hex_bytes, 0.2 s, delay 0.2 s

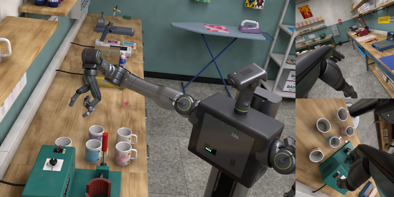R -220 793 1234, -55 66 -52, 78 62 -3, 38, tips 18 17 148, 18 94 149, 7 52 88, -12 48 79, -26 46 71. L 549 722 665, -33 90 -28, -13 25 96, 114, tips 18 13 147, 25 -124 148, 5 -124 149, -15 -125 145, -33 -123 122. Camera 1102, 6 49 87, 99 -12 0

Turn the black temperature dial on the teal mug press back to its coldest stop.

68187799C7CF90DB09A98800800800800800800800800800800800800800800800800800800800800800000800800800800800800800800800800800800800800800
